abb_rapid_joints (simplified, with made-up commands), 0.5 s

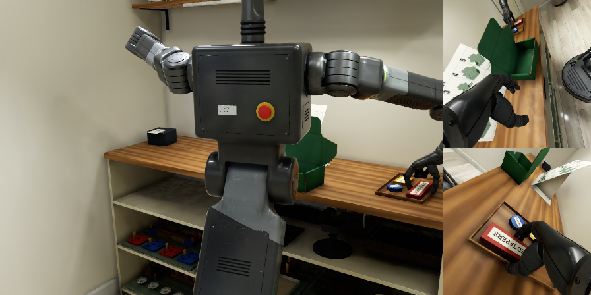R joints 65 57 -99 46 144 -64 -107, 452 -463 842, 0 0 -100, 29 96 0, 61, tips 15 8 124, 24 83 125, 6 83 125, -10 40 66, -21 40 59. L joints 117 51 -142 102 -47 36 123, 431 237 997, -3 10 -99, -26 96 10, 62, tips 15 -8 125, 24 -86 126, 6 -86 125, -10 -41 66, -21 -39 60. Torso joints 391. Base. Camera -1100 -349 1367, 90 37 -25, 37 -93 -3
T_ROB_R: MoveAbsJ [65.3,57.4,-99.1,46.4,143.7,-63.8,-107.0], v10, fine, tool0;
T_ROB_R: g_MoveTo 60.8;
T_ROB_R: Set_thumb [15.0,7.6,124.2];
T_ROB_R: Set_index [23.8,83.3,125.3];
T_ROB_R: Set_middle [6.4,83.4,124.8];
T_ROB_R: Set_ring [-9.8,40.1,66.4];
T_ROB_R: Set_little [-20.9,39.5,59.4];
T_ROB_L: MoveAbsJ [117.3,51.3,-141.8,101.5,-46.7,36.1,122.8], v10, fine, tool0;
T_ROB_L: g_MoveTo 62.4;
T_ROB_L: Set_thumb [14.9,-8.4,124.7];
T_ROB_L: Set_index [23.5,-85.7,125.6];
T_ROB_L: Set_middle [6.4,-85.8,125.2];
T_ROB_L: Set_ring [-9.6,-40.5,65.9];
T_ROB_L: Set_little [-21.1,-39.1,59.6];
Set_torso [391.3];
Set_base [0.0,0.0,0.0];

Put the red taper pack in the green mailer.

T_ROB_R: MoveAbsJ [65.3,57.5,-99.0,46.8,143.7,-63.7,-107.0], v10, fine, tool0;
T_ROB_R: g_MoveTo 53.0;
T_ROB_R: Set_thumb [15.0,9.1,124.2];
T_ROB_R: Set_index [23.8,75.4,125.3];
T_ROB_R: Set_middle [6.4,76.5,124.8];
T_ROB_R: Set_ring [-9.9,40.9,65.9];
T_ROB_R: Set_little [-20.6,39.5,59.4];
T_ROB_L: MoveAbsJ [117.3,51.3,-141.9,101.6,-46.8,36.1,122.9], v10, fine, tool0;
T_ROB_L: g_MoveTo 62.8;
T_ROB_L: Set_thumb [14.9,-8.1,124.7];
T_ROB_L: Set_index [24.0,-85.1,125.8];
T_ROB_L: Set_middle [6.3,-86.0,125.2];
T_ROB_L: Set_little [-20.6,-39.1,58.9];
Set_base [0.1,0.1,0.0];
